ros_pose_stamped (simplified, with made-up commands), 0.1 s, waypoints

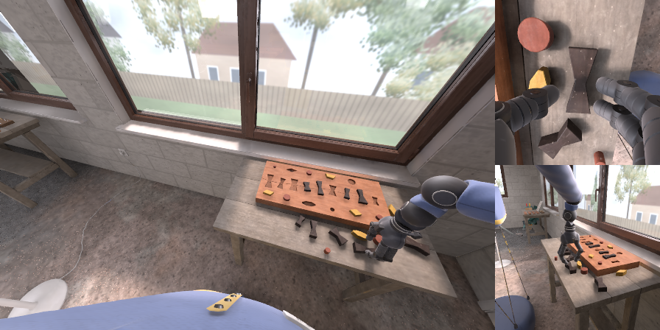R 524 -403 66, 0 0 -100, -100 0 0, 43, tips 0 -34 176, 15 31 178, -15 32 178. Base. Camera 132 15 791, 68 21 -71, 29 -96 -1
pose: {position: {x: 0.5239, y: -0.4028, z: 0.0660}, orientation: {x: -0.708, y: 0.706, z: 0.000, w: 0.002}}
gripper: {position: 0.0426}
thumb: {thumb_x: 0.0000, thumb_y: -0.0336, thumb_z: 0.1763}
index: {index_x: 0.0152, index_y: 0.0314, index_z: 0.1780}
middle: {middle_x: -0.0152, middle_y: 0.0315, middle_z: 0.1778}
base: {forward: 0.0000, left: 0.0000, turn_left: 0.000}

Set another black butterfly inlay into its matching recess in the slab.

pose: {position: {x: 0.5205, y: -0.4042, z: 0.0633}, orientation: {x: -0.708, y: 0.706, z: 0.001, w: 0.001}}
gripper: {position: 0.0423}
thumb: {thumb_x: 0.0000, thumb_y: -0.0334, thumb_z: 0.1763}
index: {index_x: 0.0152, index_y: 0.0311, index_z: 0.1779}
middle: {middle_x: -0.0152, middle_y: 0.0311, middle_z: 0.1777}
base: {forward: -0.0001, left: 0.0000, turn_left: 0.000}
